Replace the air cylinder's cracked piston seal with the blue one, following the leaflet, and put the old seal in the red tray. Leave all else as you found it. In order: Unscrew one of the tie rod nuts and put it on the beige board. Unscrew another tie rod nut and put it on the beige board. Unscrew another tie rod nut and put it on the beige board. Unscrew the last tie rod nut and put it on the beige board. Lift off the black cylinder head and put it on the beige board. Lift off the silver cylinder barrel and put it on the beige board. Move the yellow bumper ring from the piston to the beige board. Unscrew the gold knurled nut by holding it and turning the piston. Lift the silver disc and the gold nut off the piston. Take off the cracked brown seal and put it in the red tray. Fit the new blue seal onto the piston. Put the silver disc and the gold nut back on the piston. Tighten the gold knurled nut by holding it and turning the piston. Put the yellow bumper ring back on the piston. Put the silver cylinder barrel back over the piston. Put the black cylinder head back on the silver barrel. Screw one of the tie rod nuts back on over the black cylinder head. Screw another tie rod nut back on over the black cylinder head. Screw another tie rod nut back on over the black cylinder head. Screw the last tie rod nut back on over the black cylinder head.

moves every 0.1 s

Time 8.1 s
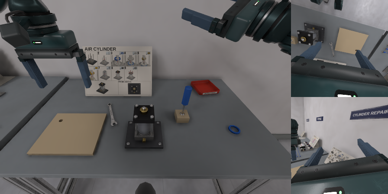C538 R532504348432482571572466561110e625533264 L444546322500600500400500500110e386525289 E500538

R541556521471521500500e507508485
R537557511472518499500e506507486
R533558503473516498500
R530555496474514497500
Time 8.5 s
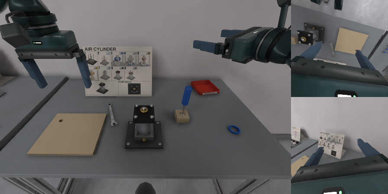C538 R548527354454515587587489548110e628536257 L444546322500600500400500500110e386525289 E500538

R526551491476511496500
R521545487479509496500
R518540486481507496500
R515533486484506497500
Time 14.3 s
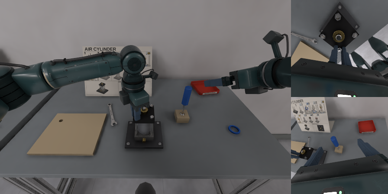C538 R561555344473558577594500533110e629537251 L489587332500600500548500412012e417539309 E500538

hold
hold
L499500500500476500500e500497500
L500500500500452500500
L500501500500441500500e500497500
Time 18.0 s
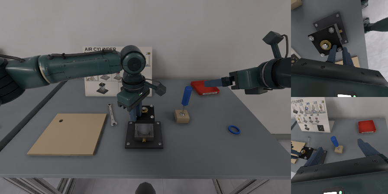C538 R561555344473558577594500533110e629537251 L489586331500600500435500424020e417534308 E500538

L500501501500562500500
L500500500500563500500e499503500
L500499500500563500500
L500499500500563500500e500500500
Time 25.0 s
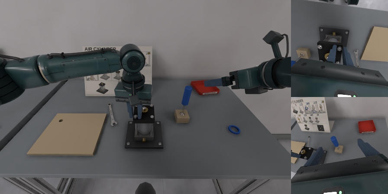C538 R561555344473558577594500533110e629537251 L488586331500600500403500525020e417534308 E500538

L500500499500563500500
L500500500500563500500e499503500
L500501500500562500500
L500501500500563500500
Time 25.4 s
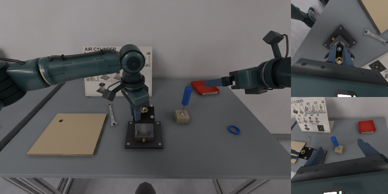C538 R561555344473558577594500533110e629537251 L488586331500600500459500591020e417536309 E500538

L500501499500563500500e500501500
L500500500500562500500
L500500500500562500500
L500500500500563500500
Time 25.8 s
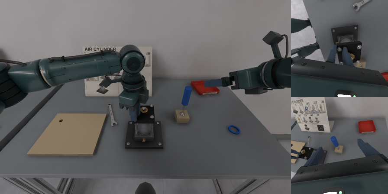C538 R561556344473558577594500533110e629537251 L488586331500600499546500589020e417537309 E500538

L500500500501563500500e500500500
L500500500501563500500
L500500500500562500500
L500500500500563500500e500501500
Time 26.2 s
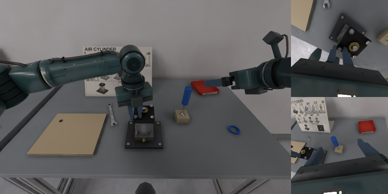C538 R561555344473558577594500533110e629537251 L488586332500600500598500519020e417538309 E500538

L500500500500562500500
L500500500500560500500
L500500500500552500500
L500500500500541500500
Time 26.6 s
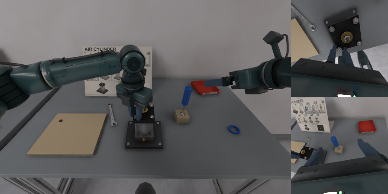C538 R561555344473558577594500533110e629537251 L488586331500600500580500440020e417539309 E500538

L499500500500526500500e500498500
L499500500500512500480
hold
hold
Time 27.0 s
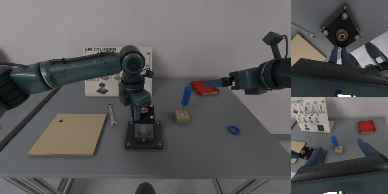C538 R561556344473558577594500533110e629538251 L488586331500600500563500422012e417539309 E500538

L500500501500500500500
hold
hold
L500500501500475500500
L500500501500450500500
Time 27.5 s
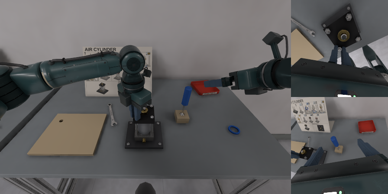C538 R561556344473558577594500533110e629538251 L488586331500600500579500438012e417539309 E500538

L500500501500437500500e501496500
L500500501500437500500
L500500501500436500500
L500500501500436500500
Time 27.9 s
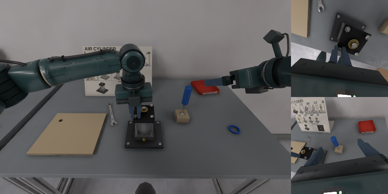C538 R561555344473558577594500533110e629537251 L488586331500600499597500522012e417537309 E500538

L500500501500436501500e500498500
L500501501500436501500
L500500501500437501500
L500500501500437500500e501495500
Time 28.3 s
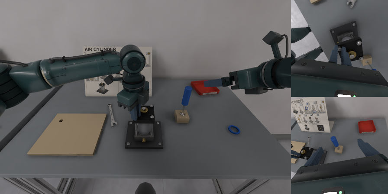C538 R561555344473558577594500533110e629537251 L488586331500600499543500590012e417538309 E500538

L500500500500437500500
L499500500500437500500
L499500500500437500500
L499499500500437501500e501496500
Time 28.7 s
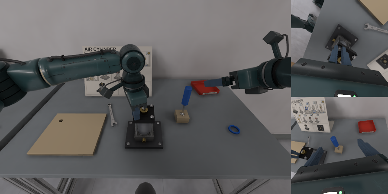C538 R561555344473558577594500533110e629537251 L488586331501600500456500590012e417536308 E500538

L499499500500437500500
L499499499500437500500
L499499499500438500500e501496500
L499499499499438500500
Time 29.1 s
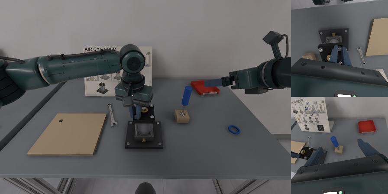C538 R561555344473558577594500533110e629537251 L488586331500600501402500521012e417535308 E500538

L499499499499437500500
L500499499499437500500e501496500
L500499499500438500500
L500499499500440500500e499494499
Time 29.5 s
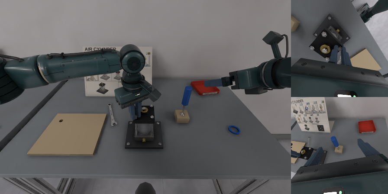C538 R561556344473558577594500533110e629537251 L488586331500600500422500437012e417534308 E500538

L500499499500448500500
L501499499500459500500
L501499500500475500500
L501499500500488500515
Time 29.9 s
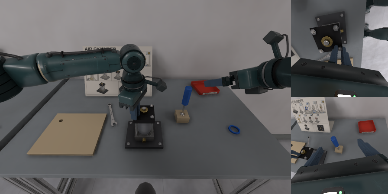C538 R561555344473558577594500533110e630537251 L488586331500600500463500407013e417533308 E500538

L501499500500496500508
hold
hold
L500500500500504500500
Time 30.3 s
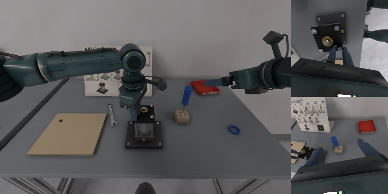C538 R561555344473558577594500533110e629537251 L489585331500600500464500407020e417532308 E500538

L500500500500525500500
L500501500500548500500e500500500
L500501501500560500500
L500500501500563500500
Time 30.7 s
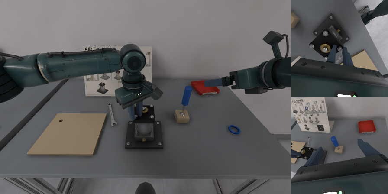C538 R561555344473558577594500533110e629537251 L488586332500600500414500449020e417533308 E500538

L500500500500563500500
L500501500500563500500e499503500
L500501500500563500500
L500500499500562500500
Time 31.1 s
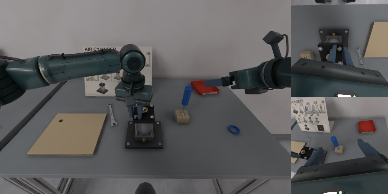C538 R561555344473558577594500533110e629537251 L488586331500600500407500536020e417535309 E500538

L500500499500562500500
L500500500500562500500e500501500
L500500500500563500500
L500499500500562501500
